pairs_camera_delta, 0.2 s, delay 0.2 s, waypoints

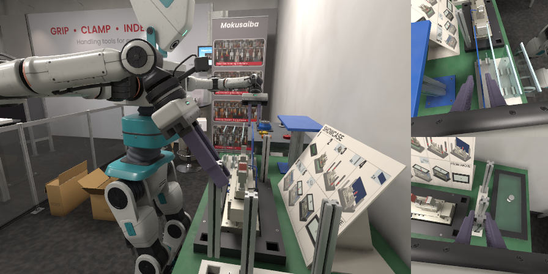R 31 75 426, 55 82 13, -15 25 -96, 25. L 238 -65 1088, -12 92 -38, -98 -5 18, 30. Base. Camera 1223, 0 -97 -25

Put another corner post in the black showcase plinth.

R: position x=+9 y=-19 z=+72 rotation rx=-0.1 ry=-13.4 rz=-3.5 grip=-24 | L: position x=+0 y=+0 z=+0 | base forward=+1 left=+0 turn_left=+0.0
